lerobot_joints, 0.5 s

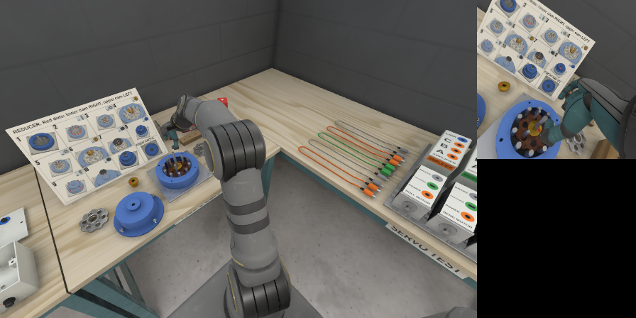R joints 26 26 9 87 29 37 -30, 590 -89 168, 1 25 -97, 100 -5 0, 29, tips 13 10 91, 13 68 92, 5 37 62. Torso joints 515. Base. Camera 0 104 670, 52 -47 -71, -67 -75 0
{"j1.pos": 25.7, "j2.pos": 26.2, "j3.pos": 9.0, "j4.pos": 87.0, "j5.pos": 29.3, "j6.pos": 36.8, "j7.pos": -29.7, "grip.pos": 36, "thumb_x.pos": 12.6, "thumb_y.pos": 10.1, "thumb_z.pos": 90.8, "index_x.pos": 12.9, "index_y.pos": 67.7, "index_z.pos": 91.7, "middle_x.pos": 5.1, "middle_y.pos": 36.5, "middle_z.pos": 62.1, "t1.pos": 515.2, "forward.pos": 0.0, "left.pos": 0.0, "turn_left.pos": 0.0}

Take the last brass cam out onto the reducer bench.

{"j1.pos": 27.1, "j2.pos": 29.7, "j3.pos": 10.9, "j4.pos": 90.6, "j5.pos": 31.6, "j6.pos": 30.2, "j7.pos": -34.7, "grip.pos": 37, "thumb_x.pos": 12.3, "thumb_y.pos": 10.4, "thumb_z.pos": 90.7, "index_x.pos": 12.5, "index_y.pos": 67.8, "index_z.pos": 91.7, "middle_x.pos": 5.1, "middle_y.pos": 36.2, "middle_z.pos": 61.9, "t1.pos": 515.2, "forward.pos": -0.2, "left.pos": 0.2, "turn_left.pos": 0.0}
